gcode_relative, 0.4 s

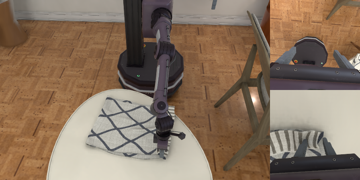R 112 -861 379, 0 -7 -100, -4 -100 7, 45. L 372 -49 765, 0 0 -100, 0 -100 0, 110. Camera 86 -1522 1489, -10 69 -71, 99 11 -3

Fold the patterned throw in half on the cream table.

T1 G91 G1 X0.3 Y0.2 Z-7.1 A-0.5 B-0.2 C0.4 S44.6
